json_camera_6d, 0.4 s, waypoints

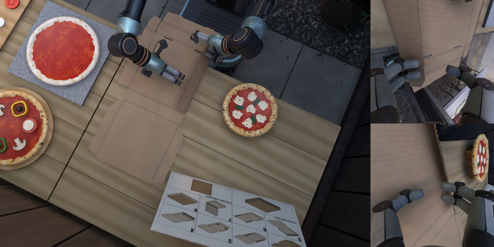R -31 -160 1097, 65 30 70, 57 42 -71, 30, tips 0 -24 129, 12 23 131, -12 23 131. L 57 -267 1104, -51 -16 84, -70 -50 -52, 47, tips 0 34 131, 12 -31 130, -12 -29 130. Base. Camera 1086, 0 -16 -99
{"right": {"position": [-0.031, -0.160, 1.097], "rotation": [0.504, -0.858, -0.105, 0.567, 0.419, -0.709], "gripper": 0.030, "thumb": [0.000, -0.024, 0.129], "index": [0.012, 0.023, 0.131], "middle": [-0.012, 0.023, 0.131]}, "left": {"position": [0.057, -0.267, 1.104], "rotation": [-0.504, 0.851, -0.145, -0.695, -0.499, -0.517], "gripper": 0.047, "thumb": [0.000, 0.034, 0.131], "index": [0.012, -0.031, 0.130], "middle": [-0.012, -0.029, 0.130]}, "base": [0.000, 0.000, 0.000]}

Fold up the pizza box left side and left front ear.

{"right": {"position": [-0.025, -0.161, 1.110], "rotation": [0.497, -0.859, -0.125, 0.534, 0.417, -0.736], "gripper": 0.033, "thumb": [0.000, -0.027, 0.133], "index": [0.012, 0.023, 0.131], "middle": [-0.012, 0.023, 0.130]}, "left": {"position": [0.073, -0.255, 1.094], "rotation": [-0.513, 0.848, -0.133, -0.704, -0.505, -0.500], "gripper": 0.053, "thumb": [0.000, 0.034, 0.131], "index": [0.012, -0.034, 0.137], "middle": [-0.012, -0.038, 0.136]}, "base": [0.000, -0.001, -0.001]}
